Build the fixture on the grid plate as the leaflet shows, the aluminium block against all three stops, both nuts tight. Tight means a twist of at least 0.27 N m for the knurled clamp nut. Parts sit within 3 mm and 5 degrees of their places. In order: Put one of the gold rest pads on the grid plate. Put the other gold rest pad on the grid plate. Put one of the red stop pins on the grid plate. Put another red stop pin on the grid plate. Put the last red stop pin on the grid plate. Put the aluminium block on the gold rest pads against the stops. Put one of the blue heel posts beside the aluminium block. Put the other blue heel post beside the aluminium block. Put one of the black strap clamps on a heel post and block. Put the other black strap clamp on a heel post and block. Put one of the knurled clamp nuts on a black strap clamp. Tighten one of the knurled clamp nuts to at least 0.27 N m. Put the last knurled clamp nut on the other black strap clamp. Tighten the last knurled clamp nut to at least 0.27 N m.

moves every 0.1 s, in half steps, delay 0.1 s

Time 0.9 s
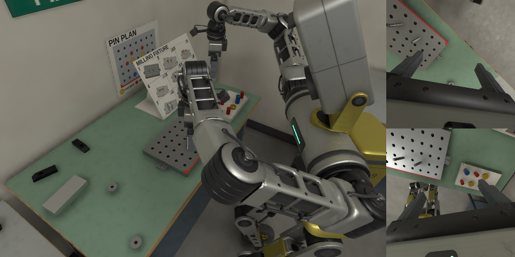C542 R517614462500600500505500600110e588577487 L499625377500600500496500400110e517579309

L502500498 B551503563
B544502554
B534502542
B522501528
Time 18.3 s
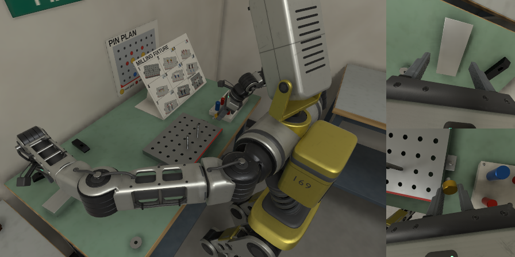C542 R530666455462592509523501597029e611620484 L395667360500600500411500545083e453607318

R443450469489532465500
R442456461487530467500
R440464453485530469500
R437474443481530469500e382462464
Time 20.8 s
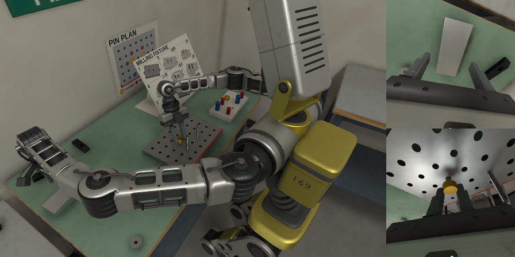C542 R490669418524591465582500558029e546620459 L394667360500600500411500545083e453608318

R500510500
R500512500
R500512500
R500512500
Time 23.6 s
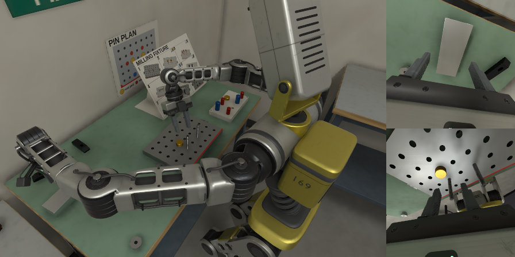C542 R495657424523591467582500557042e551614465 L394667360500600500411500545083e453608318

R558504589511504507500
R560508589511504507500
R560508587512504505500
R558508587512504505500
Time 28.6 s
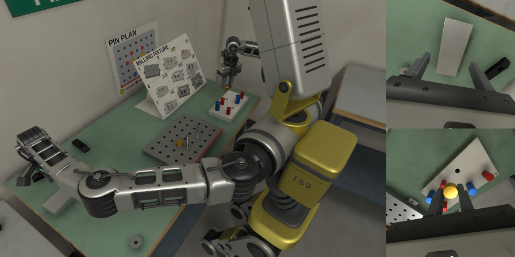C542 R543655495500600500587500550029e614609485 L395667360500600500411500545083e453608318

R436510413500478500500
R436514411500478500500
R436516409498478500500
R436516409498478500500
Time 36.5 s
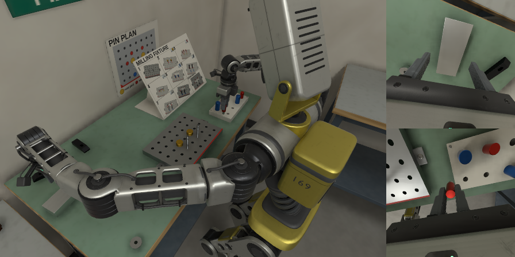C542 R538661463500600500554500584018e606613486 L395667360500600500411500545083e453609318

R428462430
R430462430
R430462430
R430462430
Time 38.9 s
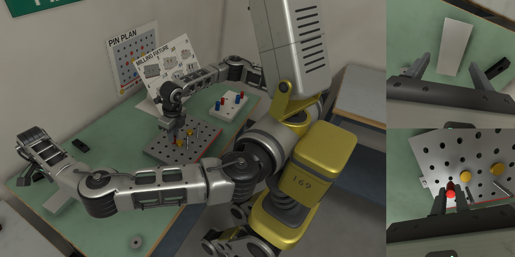C542 R484662410500600500554500584018e541607455 L394667360500600500411500545083e453608318

R500516500
hold
R500500500
hold
hold
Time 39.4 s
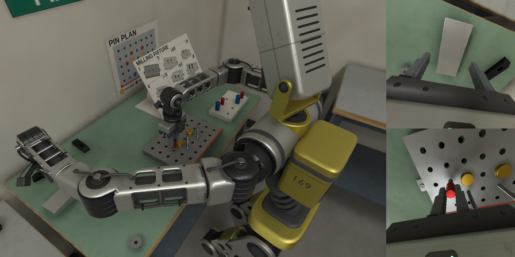C542 R484666410500600500554500584018e541609455 L394667360500600500411500545083e453608318

R500502500
R500504502
R500508502
R500510500
R500510500
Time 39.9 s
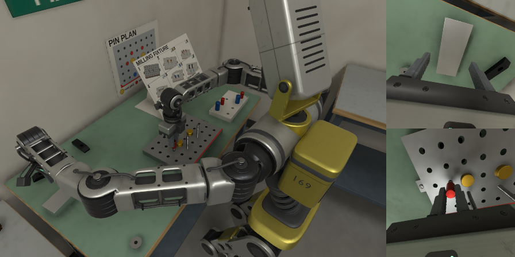C542 R484667411500600500554500584018e542609455 L394667360500600500411500545083e453608318

R500510500
R500512500
R500512500
R500512500
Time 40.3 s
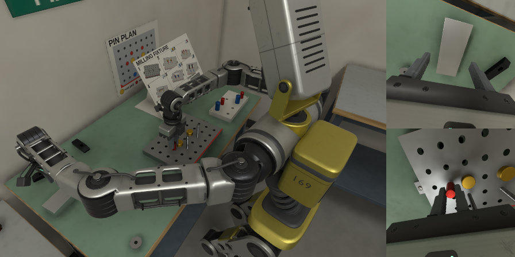C542 R484670411500600500554500584018e541611455 L394667360500600500411500545083e453608318

R502510500
R502510500
hold
hold
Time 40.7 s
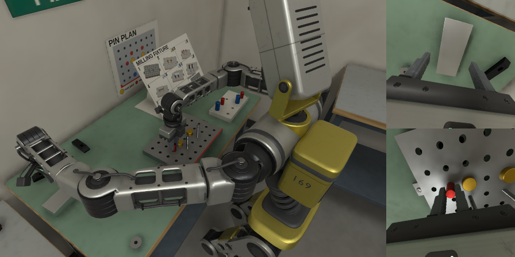C542 R484672411499600500554500584018e542612455 L394667360500600500411500545083e453608318

R500500500500500500500
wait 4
R500500500500500500515
R500500500500500500514
hold
hold
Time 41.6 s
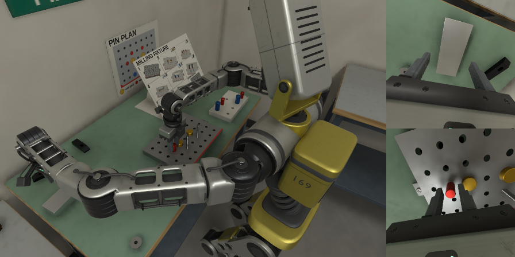C542 R484672411499600500554500584032e542612455 L395667360500600500411500545083e453608318

R500492500
R500478500
R504460506
R514446519
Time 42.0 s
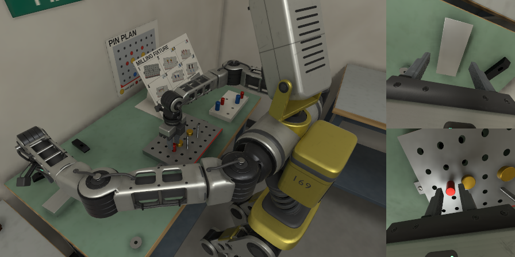C542 R485667411499600500554500584032e542609455 L394667360500600500411500545083e453608318

R525450538500502498500
R541468559500504498500
R553488578500506500504
R560498587500508500500
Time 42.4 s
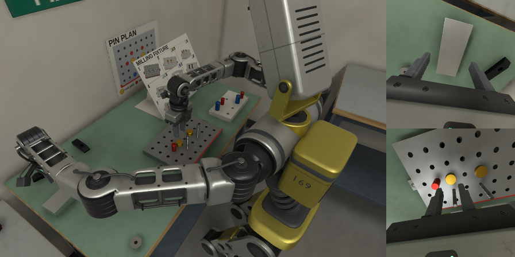C542 R491660421500600500556500583032e548606462 L394667360500600500411500545083e453608318

R564502589500510498500
R564506587500510498500
R564506587500508500500
R564502589500508500500
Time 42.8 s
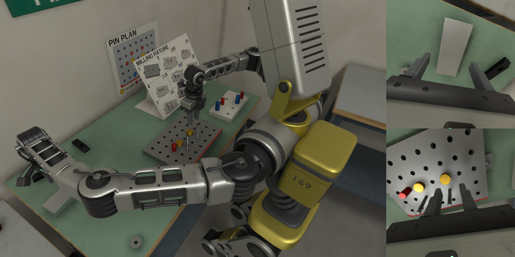C542 R505660440500600500562500579036e565606476 L394667360500600500411500545083e453608318

R562500589500510498500
R562502589500510498500
R562504589500508500504
R562504589502508500500
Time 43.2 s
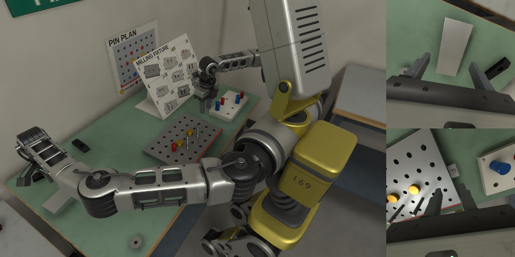C542 R519661460500600499567501574036e585607484 L394667360500600500411500545083e453608318

R562502589502508498497
R562502589500510498500
R561504585500510500500e570498498
R557506579500508500500e560498497
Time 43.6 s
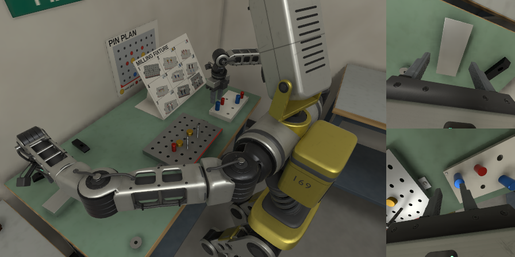C542 R533661479500600500572500570038e603608486 L394667360500600500411500545083e453608318

R546506564e544498494
R530510544502502500500
R516510523
R507506509
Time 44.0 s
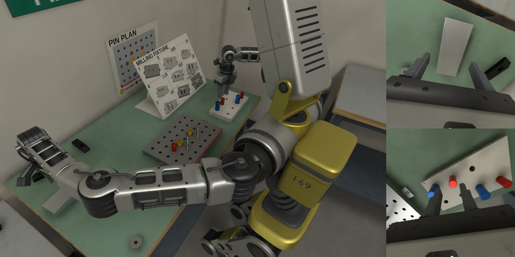C542 R542663491499600500574500568038e614608485 L395667360500600500411500545083e453608318

hold
hold
R498508500
R498518500
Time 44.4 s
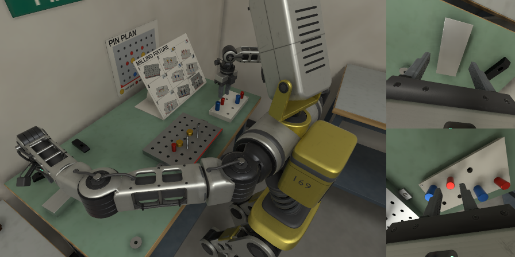C542 R542664492500600500574500567038e614608485 L394667360500600500411500545083e453608318

R500530500
R500534500
R500530502
R500522500
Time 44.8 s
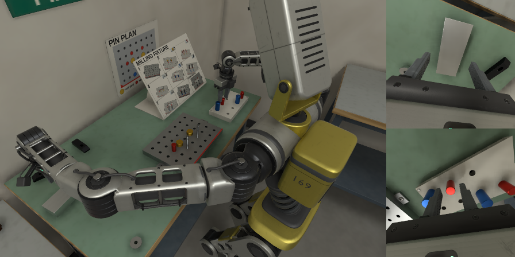C542 R542670492500600500574500567038e614610485 L395667360500600500411500545083e453608318

R500512500
hold
hold
R500500500500500500462
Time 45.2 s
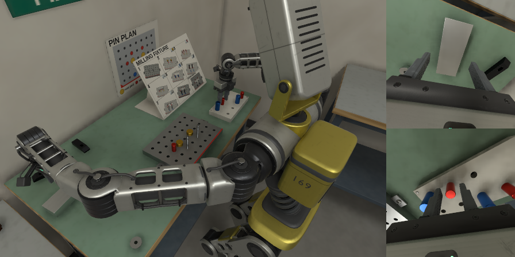C542 R542672492500600500574500568038e614611485 L395667360500600500411500545083e453608318

hold
hold
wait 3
R500484500
R500464500
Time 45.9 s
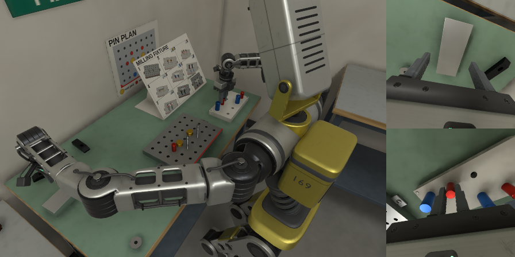C542 R542672492500600500574500568018e614611485 L395667360500600500411500545083e453608318

R498440500
R496422494
R484422481
R471436468
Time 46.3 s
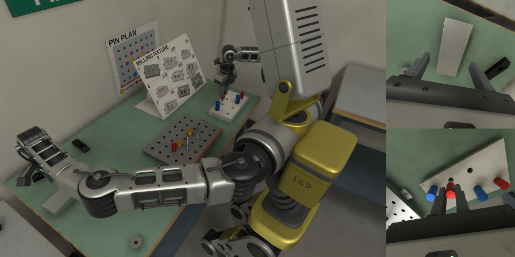C542 R541658491499600500574500567018e613606485 L395667360500600500411500545083e453608318

R456462452500496498500
R442484437500492498500e440486503
R436502427498490500500e430490500
R433512425498490502500
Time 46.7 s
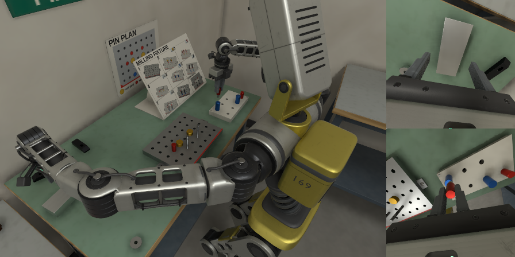C542 R533651482501600500572499570018e604604486 L395667360500600500411500545083e453608318

R433518425500492500500
R433518423500492500500
R431516424500490502500
R433516423500490502500
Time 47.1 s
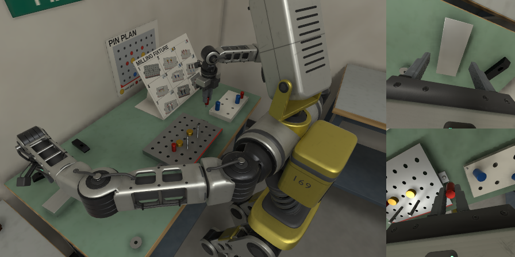C542 R518654465501600500567499574018e587604484 L394667360500600500411500545083e453608318

R433516425500492500500
R431514426500492500500
R431514426500490500500
R431516424500490502500
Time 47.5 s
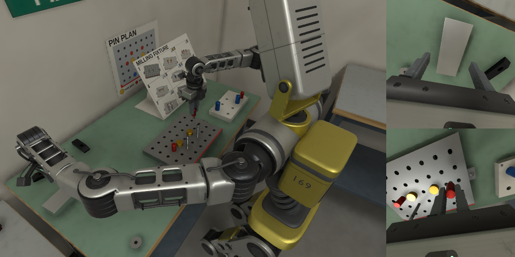C542 R503658449501600500562499579018e568606478 L394667360500600500411500545083e453608318

R431516424498492502500
R434514427500492502500
R444514437500492500500
R456514450
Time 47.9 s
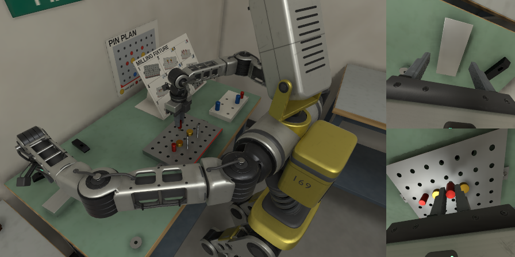C542 R488662432500600500556500583018e551607466 L394667360500600500411500545083e453608318

R473518470500498502500
R489520487
R498514496
hold
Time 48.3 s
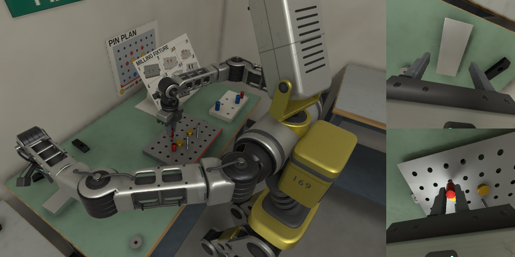C542 R481666425500600500554500584018e545610459 L394667360500600500411500545083e453608318

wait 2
R500500500
R500502500
R500506498
R500510498
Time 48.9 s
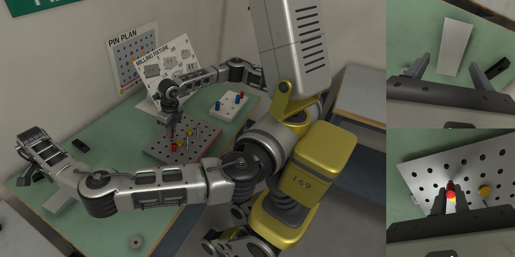C542 R481667424500600500554500584018e544610458 L394667360500600500411500545083e453608318

R500512500
R500510500
R500512500
R500510500
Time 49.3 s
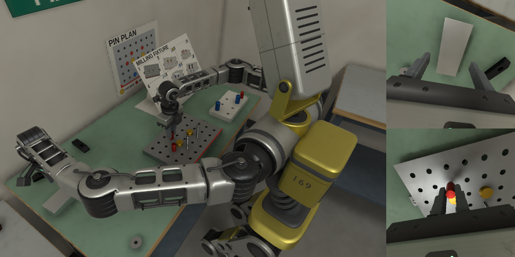C542 R481669424500600500554500584018e544611458 L395667360500600500411500545083e453608318

R500510500
R500510500
R500512500
R500508500
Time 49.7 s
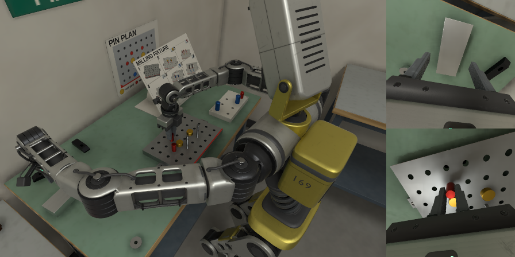C542 R481671424500600500554500584018e544612458 L394667360500600500411500545083e453608318

hold
R500502500
hold
R500502500500500500515
R500502500500500500514
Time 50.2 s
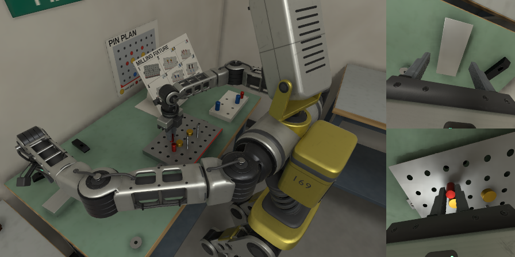C542 R481672424500600500554500584018e544613458 L395667360500600500411500545083e453608318

hold
R500490500
R500476500
R507458507
